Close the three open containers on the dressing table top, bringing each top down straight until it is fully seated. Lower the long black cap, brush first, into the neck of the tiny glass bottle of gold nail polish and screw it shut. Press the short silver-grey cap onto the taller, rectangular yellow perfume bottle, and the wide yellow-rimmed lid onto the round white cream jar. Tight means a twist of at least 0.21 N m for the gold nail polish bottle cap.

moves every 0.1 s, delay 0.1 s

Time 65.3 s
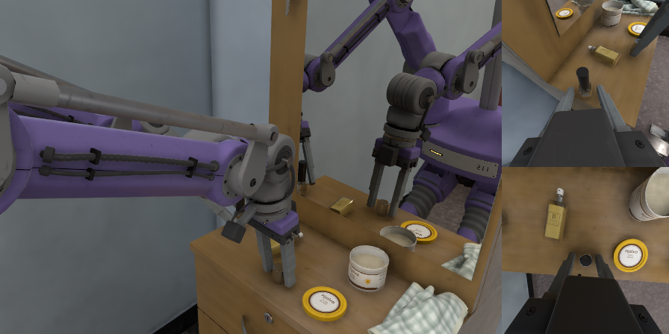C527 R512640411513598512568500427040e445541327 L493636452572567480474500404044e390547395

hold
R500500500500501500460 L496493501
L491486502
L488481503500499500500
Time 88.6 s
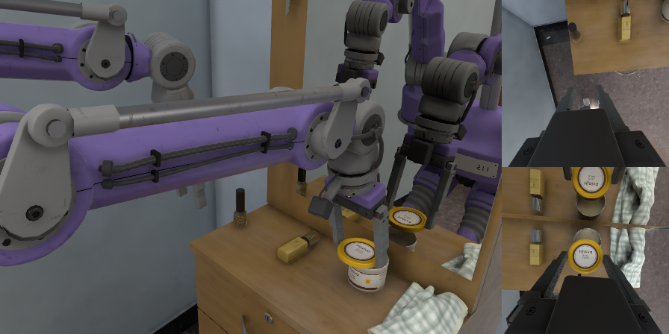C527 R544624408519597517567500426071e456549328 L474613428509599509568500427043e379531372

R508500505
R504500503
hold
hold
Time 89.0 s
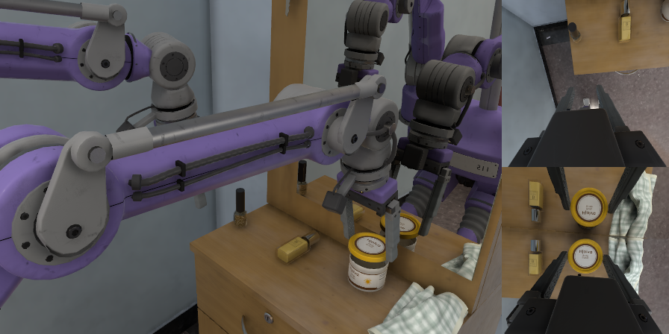C527 R548624411519597518567500426071e459553331 L474612428509599509568500427043e379531372

R501500500
hold
R500500500
hold
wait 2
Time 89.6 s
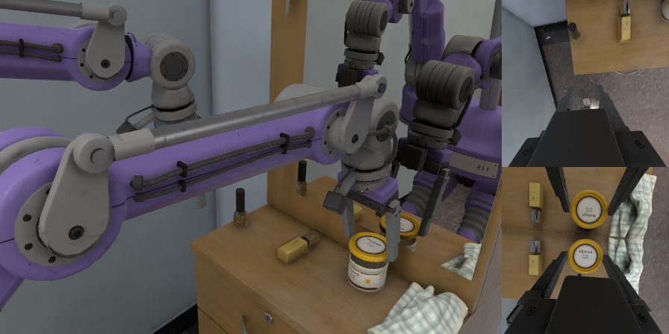C527 R549624411519596518567500426071e459554331 L474612428509599509568500427043e379531372

R500505500
R500509499500500499500
R500510499
R499510500
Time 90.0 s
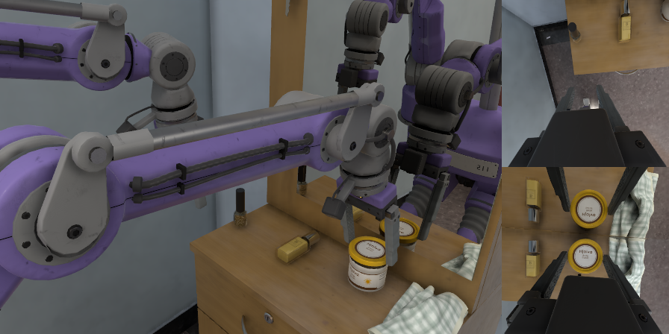C527 R549627411520596518567500426071e459553331 L474613428509599509568500427043e379531372

R500509501
R500508500
R500507500
R500508500
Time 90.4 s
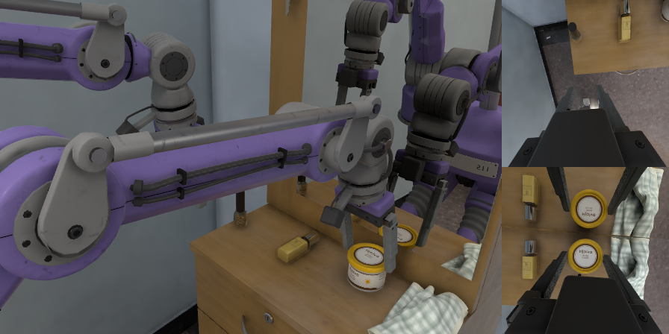C527 R548630411521596518567499426071e459554331 L474612428509599509568500427043e379531372

hold
hold
hold
R500503500
R500500500
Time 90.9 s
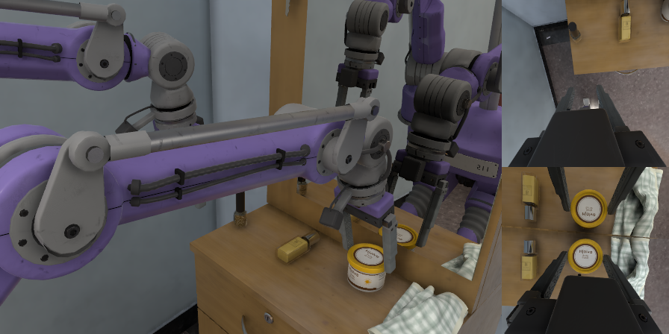C527 R548630411521596518567499426071e459553331 L474612428509599509568500427043e379531372

R500499500
hold
R500499500
hold
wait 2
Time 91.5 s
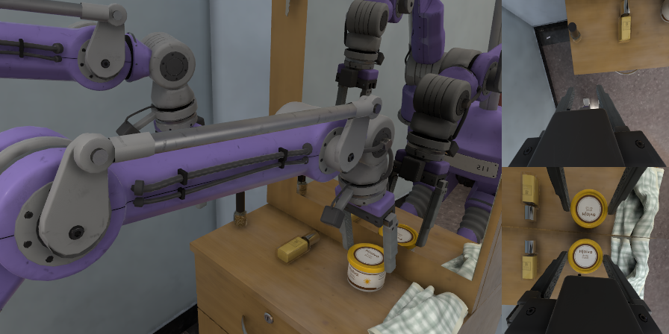C527 R548630411520596518567500426071e459554331 L474612428509599509568500427043e379531372

R500500500500500500514
hold
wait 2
R500499500
R499493499
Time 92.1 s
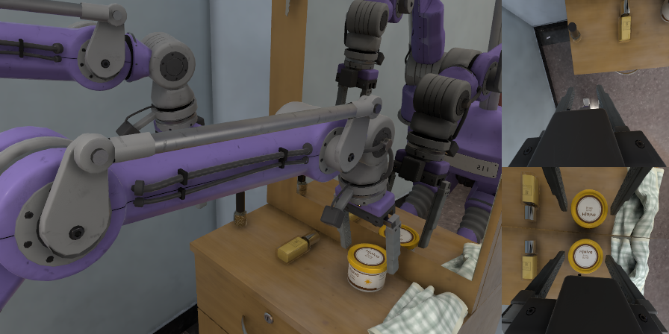C527 R548630411520596518567500426080e459554331 L474612428509599509568500427043e379531372

R497486497
R494480495
R491476492
R485475486
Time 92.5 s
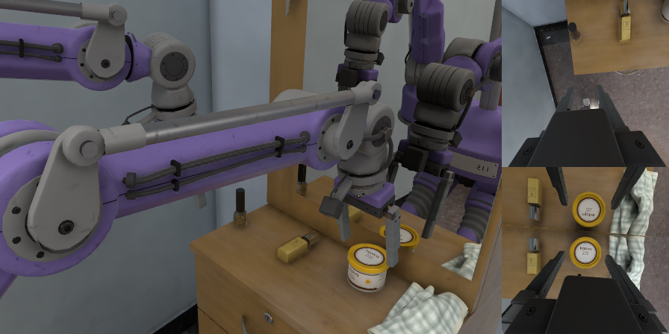C527 R547624410520596518567500426080e458551329 L474613428509599509568500427043e379531372

R480475481
R475476477
R472477474
R471478473
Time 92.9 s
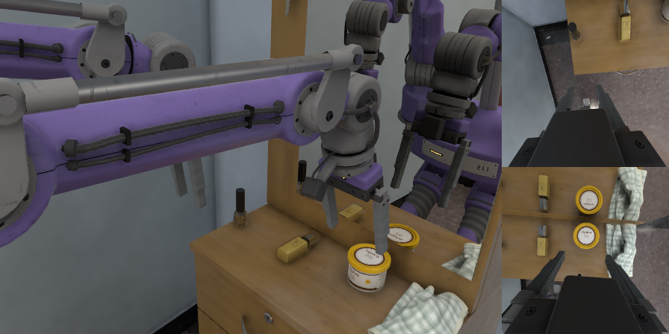C527 R539613402520596518567500426080e449541322 L474613428509599509568500427043e379531372

R473479474
R478482479
R483487485
R491494492
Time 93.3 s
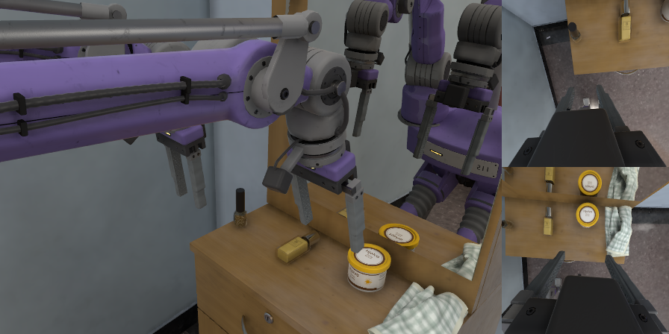C527 R527604391520596518567500426080e437531311 L474612428509599509568500427043e379531372

R497498497
R500500500
hold
hold
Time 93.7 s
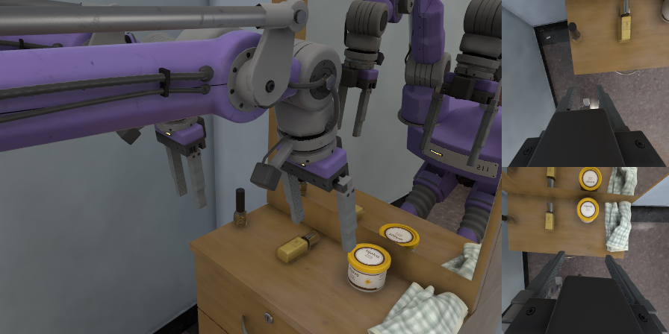C527 R524602389520596518567500426080e435530309 L474613428509599509568500427043e379531372

hold
hold
hold
hold
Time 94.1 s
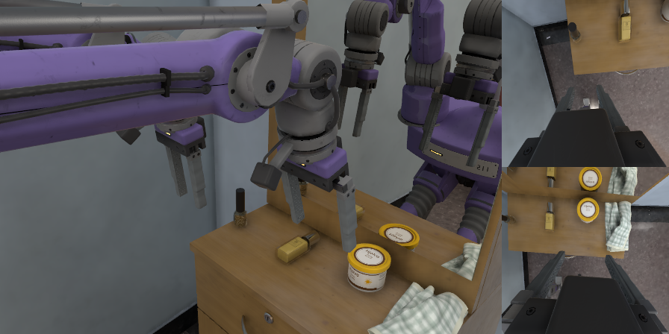C527 R524602389520596518567500426080e435530309 L474612428509599509568500427043e379531372

hold
hold
hold
hold
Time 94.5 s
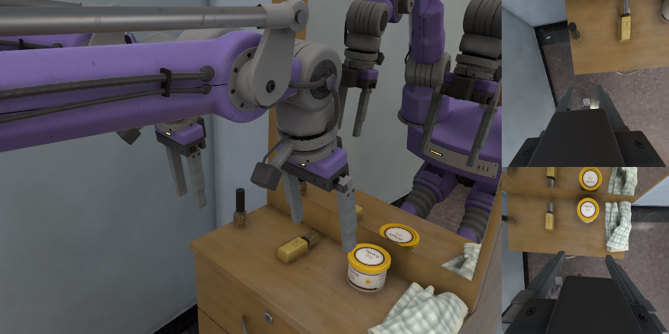C527 R524602389520596518567500426080e435530309 L474612428509599509568500427043e379531372

done
